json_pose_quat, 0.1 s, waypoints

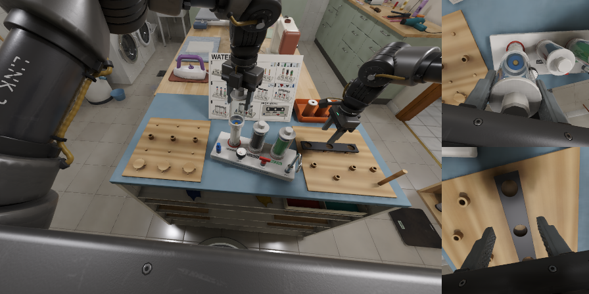R 581 -389 983, 0 0 -100, 100 0 0, 62. L 559 -16 1131, 0 0 -100, -50 -87 0, 56. Camera 124 6 1466, 59 5 -80, 9 -100 0
{"right": {"position": [0.581, -0.389, 0.983], "rotation": [0.001, 0.706, 0.708, 0.000], "gripper": 0.062}, "left": {"position": [0.559, -0.016, 1.131], "rotation": [0.001, -0.966, 0.259, 0.001], "gripper": 0.056}}

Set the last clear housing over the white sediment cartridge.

{"right": {"position": [0.581, -0.389, 0.984], "rotation": [0.002, 0.707, 0.707, 0.003]}, "left": {"position": [0.559, -0.016, 1.124], "rotation": [0.000, -0.965, 0.263, -0.001], "gripper": 0.046}}
